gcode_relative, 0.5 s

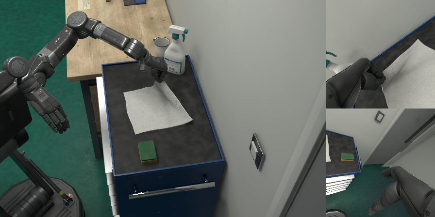R 365 59 316, 0 0 -100, 100 0 0, 96, tips 15 -12 123, 21 106 124, 4 106 125, -13 107 122, -28 104 102. L 421 616 94, 1 1 -100, -66 -75 -1, 0, tips 13 -45 123, 21 -48 125, 2 -49 127, -13 -47 121, -28 -49 109. Camera 1183 -471 1377, -38 55 -74, 82 57 1

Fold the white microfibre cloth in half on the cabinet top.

T1 G91 G1 X-1.0 Y-0.1 Z0.3
T2 G91 G1 X-74.5 Y-57.3 Z-16.9 A4.9 B-3.9 C0.1 S0.0
